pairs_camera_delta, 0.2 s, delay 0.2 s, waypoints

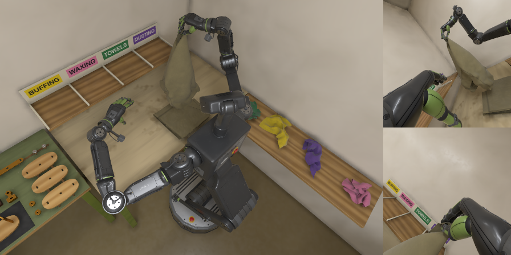R -53 -479 1153, -61 18 77, -67 -63 -38, 0, tips 15 38 124, 22 49 125, 5 49 127, -12 47 122, -28 86 110. L -323 -76 1173, 19 -8 98, -34 93 14, 96, tips 15 12 123, 21 -106 124, 4 -106 125, -13 -107 122, -28 -104 102. Base. Camera 1318, 7 -54 -84

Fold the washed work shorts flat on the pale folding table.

R: position x=+1 y=-1 z=+0 thumb thumb_x=+5 thumb_y=+37 thumb_z=-20 index index_x=-3 index_y=-21 index_z=-11 middle middle_x=+0 middle_y=-13 middle_z=-8 ring ring_x=+0 ring_y=+0 ring_z=+0 little little_x=+0 little_y=+1 little_z=+0 | L: position x=+1 y=+0 z=+0 rotation rx=-0.1 ry=+0.0 rz=+0.0 | base forward=+1 left=+0 turn_left=+0.0
